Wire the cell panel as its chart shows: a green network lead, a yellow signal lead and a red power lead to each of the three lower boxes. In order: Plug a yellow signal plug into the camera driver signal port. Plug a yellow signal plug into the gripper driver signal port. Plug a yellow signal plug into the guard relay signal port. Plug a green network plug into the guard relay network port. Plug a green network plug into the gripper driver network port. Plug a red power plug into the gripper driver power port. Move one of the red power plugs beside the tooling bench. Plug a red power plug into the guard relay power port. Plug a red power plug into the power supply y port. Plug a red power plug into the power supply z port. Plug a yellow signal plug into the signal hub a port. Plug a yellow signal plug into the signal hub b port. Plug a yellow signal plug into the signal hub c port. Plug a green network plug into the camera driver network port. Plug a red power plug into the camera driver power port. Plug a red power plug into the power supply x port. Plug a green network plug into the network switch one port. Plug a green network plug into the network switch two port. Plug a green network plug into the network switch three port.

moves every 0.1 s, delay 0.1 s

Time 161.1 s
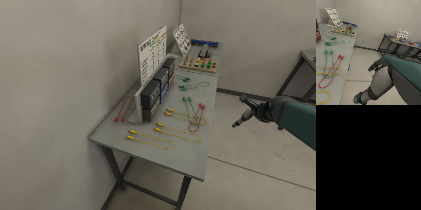C540 R591620361469592525572505569054t516499624i515593625m506544574e564541247 E546541

R449509508505494503500t500506500i500494500
R449507508505494503500t500506500
R449505508505495503500t499507500i500493500
R449503507505495504500t500520499i501481499m500500497
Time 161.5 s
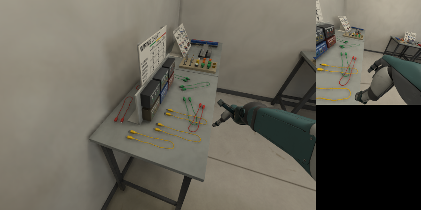C540 R570624365464589528566503575045t516505624i515586625m506544574e560541247 E546541

R449502504506494504500t500505500i500495500m501500500
R448498503507494504500t500501500i500498500m500500501
R448494502507494504500t500499500
R448490503506494505500t500505500i500493500m499500500
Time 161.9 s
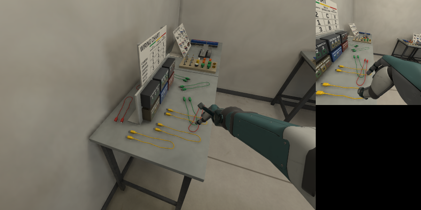C540 R550624367457584532560500580030t515515624i515577625m506544574e556540247 E546541

R448489505506494505500t500503500i500497500
R448494507506494505500t500506500i500495500
R448501509505494505500t501517497i501485497m501500498
R449507510504494505500t500504500i500498500m501500501
